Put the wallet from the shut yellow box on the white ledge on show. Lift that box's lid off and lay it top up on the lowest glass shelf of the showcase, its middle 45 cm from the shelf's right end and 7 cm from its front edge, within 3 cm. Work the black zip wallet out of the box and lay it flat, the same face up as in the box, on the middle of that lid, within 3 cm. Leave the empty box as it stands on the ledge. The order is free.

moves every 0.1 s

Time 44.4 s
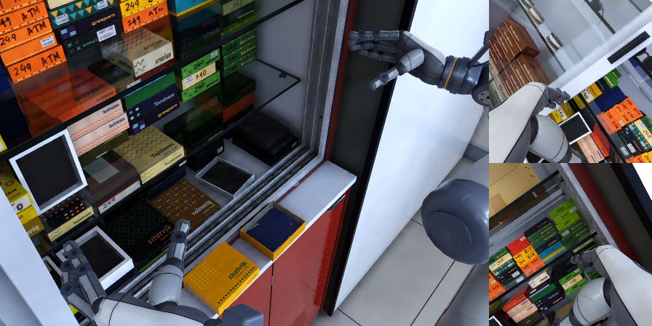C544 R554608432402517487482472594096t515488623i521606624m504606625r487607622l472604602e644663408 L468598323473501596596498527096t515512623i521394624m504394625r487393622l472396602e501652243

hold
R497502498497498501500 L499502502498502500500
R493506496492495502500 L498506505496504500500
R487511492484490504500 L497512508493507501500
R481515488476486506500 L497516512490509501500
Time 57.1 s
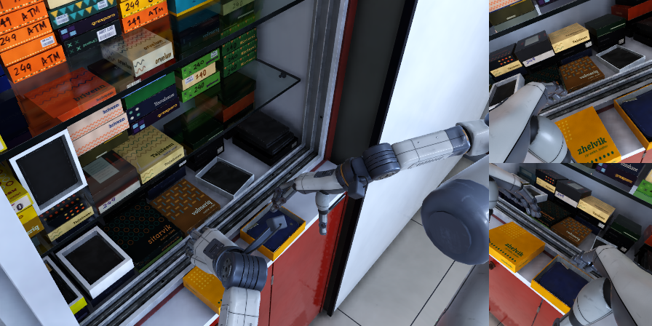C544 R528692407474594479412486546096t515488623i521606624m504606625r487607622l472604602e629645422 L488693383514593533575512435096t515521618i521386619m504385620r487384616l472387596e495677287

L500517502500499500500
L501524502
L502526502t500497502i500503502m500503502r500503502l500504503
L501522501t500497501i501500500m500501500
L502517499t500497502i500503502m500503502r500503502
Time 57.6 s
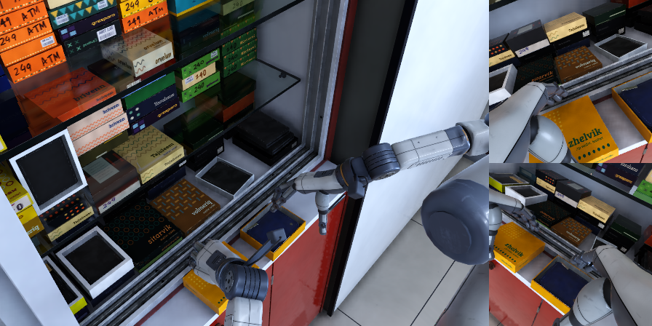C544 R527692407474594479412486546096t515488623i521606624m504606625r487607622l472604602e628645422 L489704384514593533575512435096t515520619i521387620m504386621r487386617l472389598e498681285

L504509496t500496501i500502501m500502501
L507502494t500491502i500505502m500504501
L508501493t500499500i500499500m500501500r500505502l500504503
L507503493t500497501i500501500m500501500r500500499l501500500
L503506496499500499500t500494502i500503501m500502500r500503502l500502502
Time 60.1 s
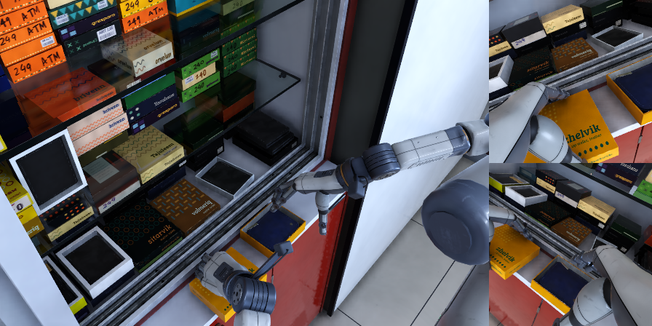C544 R527692407474594479412486546096t515488623i521606624m504606625r487607622l472604602e628645422 L492709381515593533575511435096t515513623i522391623m504394625r487392621l472391599e501683282

L500497500
L500495500r500504501l499500500
L500495500l500502502
L500493500
L499493500
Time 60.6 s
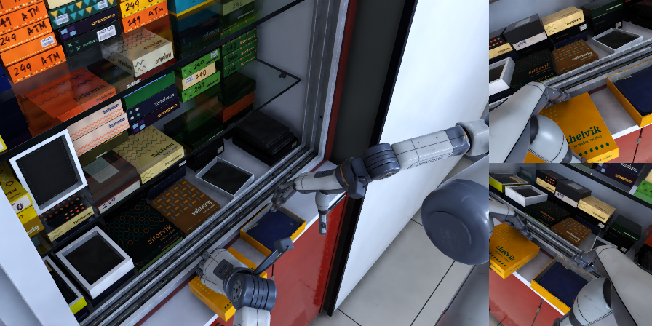C544 R527692407474594479412486546096t515488623i521606624m504606625r487607622l472604602e628645422 L492707381515593532575511435096t515512623i521395624m504394626r487393621l472394601e500682283

L499494500i499511503m501508501r501504501l500503502
L500494500
L500493500
L500493500
L500493500t499482503i500503501m501511501
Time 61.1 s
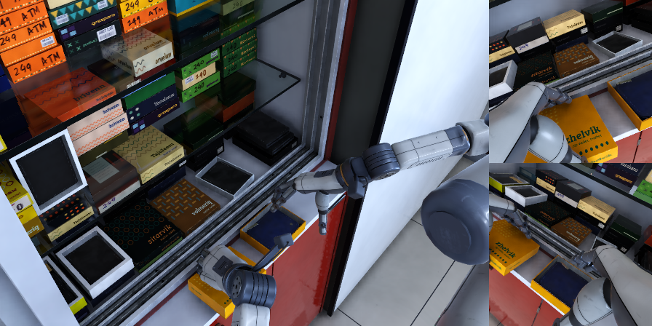C544 R527692407474594479412486546096t515488623i521606624m504606625r487607622l472604602e628645422 L492704381515593532575510435096t515511623i521400626m504393625r487393621l472396602e499681283

L500493500
L500494500
L500494500
hold
Lt498483503i499501500m502512501
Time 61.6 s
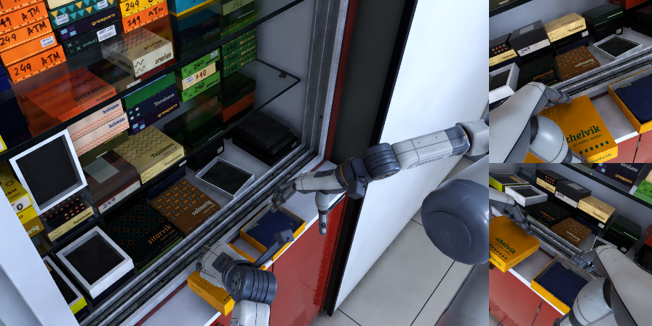C544 R527692407474594479412486546096t515488623i521606624m504606625r487607622l472604602e628645422 L492701381515593533575511435096t515510623i521400626m504393625r487393621l472396602e498680284

hold
hold
L500504499504500500500
L499509499508499500500t497483503i500499499
L499511498509499500500
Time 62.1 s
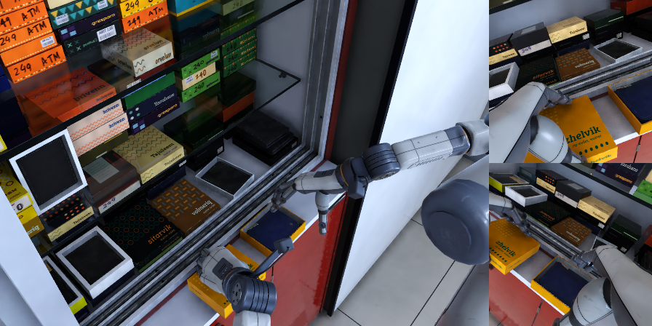C544 R527692407474594479412486546096t515488623i521606624m504606625r487607622l472604602e628645422 L492704381515591539576515437096t514511623i521402626m505393625r487393621l472396602e500682281

L499510499507500500500
L500509499504500500500t499482503i500496499l500501501
L500509499t502485503i500505501m498504500
L500509499t502495501i500499499m498499498r499499499l500498499
Lt500512497i500488495m498491497r499493496l500493495
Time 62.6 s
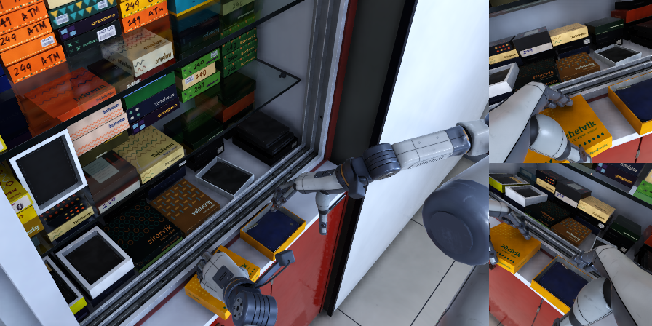C544 R528692407474594479412486546096t515488623i521606624m504606625r487607622l472604602e628645422 L492706381514588545575521437083t515499626i521404627m506398624r488392621l472396602e503683276

Lt498522492i500481492m498489496l500492495
Lt499523491i500483493m498488497r500494497
Lt501513493i500491495m498488495r499492496
Lt502505497i500496498m499492497r499493496l499496497
L500501500500500499500m500498498r499495497
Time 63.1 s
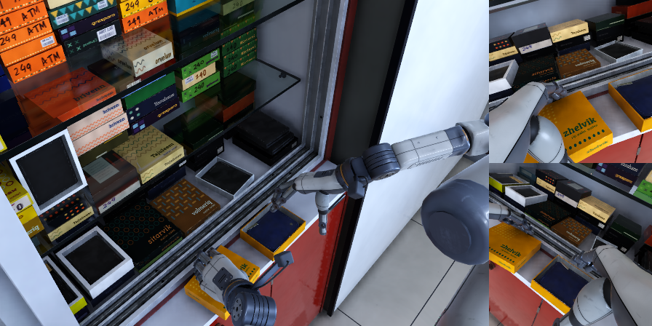C544 R527692407474594479412486546096t515488623i521606624m504606625r487607622l472604602e628645422 L492707381514589544576519438096t515522617i521384618m504381619r488381614l472389597e503684276

Lm500501500r499500500l499496497
Lr500502501
L500500500499500500500m500501501r500503502
L499502499495500500500
L498504498490500501500
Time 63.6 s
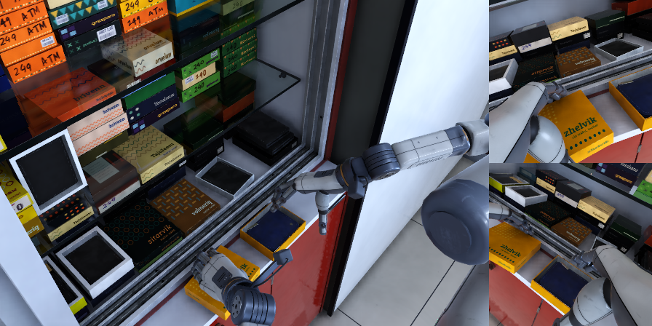C544 R527692407474594479412486546096t515488623i521606624m504606625r487607622l472604602e628645422 L491708380514590540576516437096t515523617i521384618m504382619r487382615l472386595e502683277

L497505498487499501500
L497506498487499500500e491493516
L497505498487500500500
L497505498488500501500
L498503499493500500500i500502501
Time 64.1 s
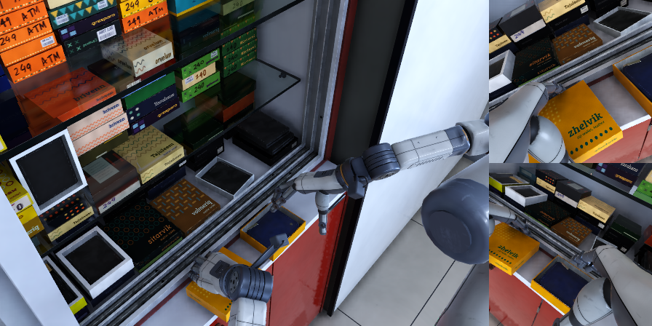C544 R527692407474594479412486546096t515488623i521606624m504606625r487607622l472604602e628644422 L490711378513597519576502435096t515523617i521382617m504383619r487383615l472386595e498680286

Li500503501
hold
hold
hold
L500500500499497501500t500498501m500501500r500506504l500506504
L499500501498495501500t500494503i500503502m500503501
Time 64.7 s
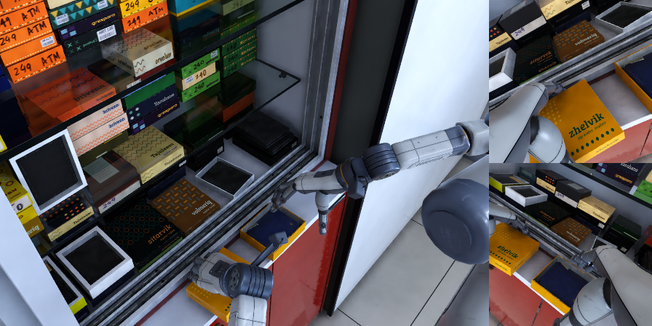C544 R527692407474594479412486546096t515488623i521606624m504606625r487607622l472604602e628644422 L489711378512598518578502437096t515522618i521384618m504384619r487386618l472389598e498680287

L499499501497494501500t500494503
L498500501497494500500t500495502r500501500l500500501
L499500501499496500500t500497501i500502501m500501501r500499499
Lt500497501i500502501m500502501
Lt500495501i500504501m500503501
Lt500495501i500504501m500503501
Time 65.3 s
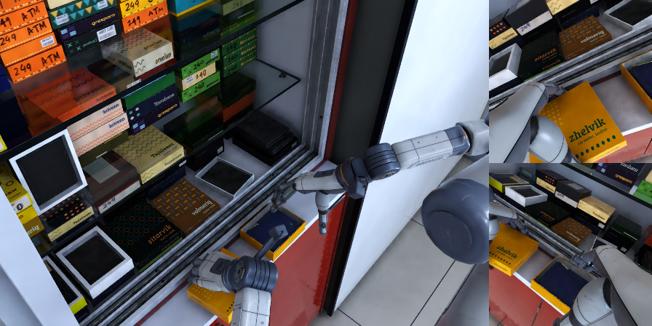C544 R527692407474594479412486546096t515488623i521606624m504606625r487607622l472604602e628644422 L489711379511598516582500443096t515512621i521390621m504388621r487387618l472390599e499681290

Lt500496501i500503501r500505503l500503502
Lt500497501i500502501m500502501
Lt500496502i500503502
Lt500494502i500504502m500502501
Lt500491502i500506502m500502501r500501500
Lt500489502i500507502m500503501r500502500
Lt500489502i500508503m500503501
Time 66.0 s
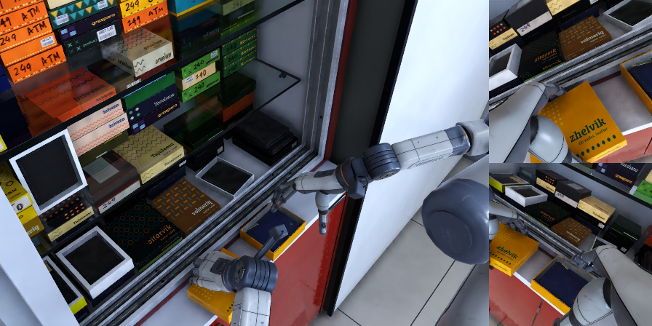C544 R527692407474594479412486546096t515488623i521606624m504606625r487607622l472604602e628644422 L489710378511598516582500443096t516510622i521390621m504392623r487393621l472392600e499681290

Lt499489502
L500499500r500504501
L500497500i499509503
L500496500
L500495500
L500495500
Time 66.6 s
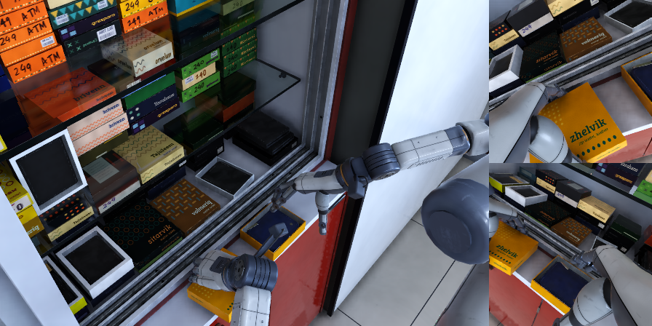C544 R527692407474594479412486546096t515488623i521606624m504606625r487607622l472604602e628644422 L489709378511598516582500443096t515510622i521391622m504393624r487394621l472392600e498681290

L500495501
L500495501
L500495500
hold
Lt499487503m500502501r501504501
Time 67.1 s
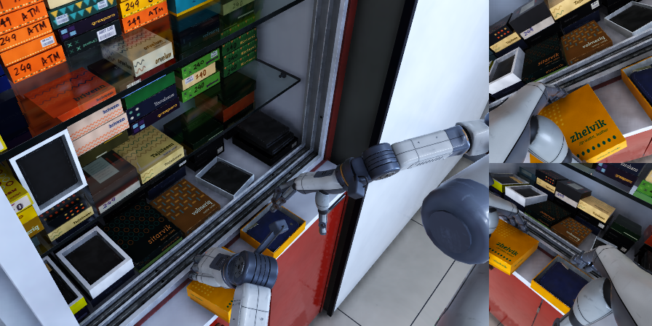C544 R527692407474594479412486546096t515488623i521606624m504606625r487607622l472604602e628644422 L489707378511598516582500443096t515510622i521392622m504393624r487394621l472393600e498680291

hold
hold
hold
L500498500501500500500
L500496499503500501500i501506502
L500494499
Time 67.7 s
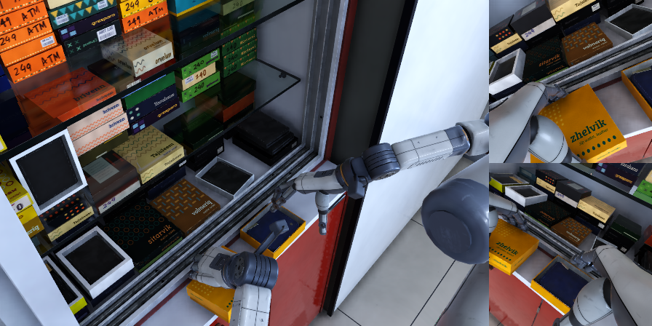C544 R527692407474594479412486546096t515488623i521606624m504606625r487607622l472604602e628644422 L489706378510598518582502443096t515511623i521392622m504393624r488394621l472393600e498680290

L500494500501500500500
L500493501
L500493500
L500493500
L500493500
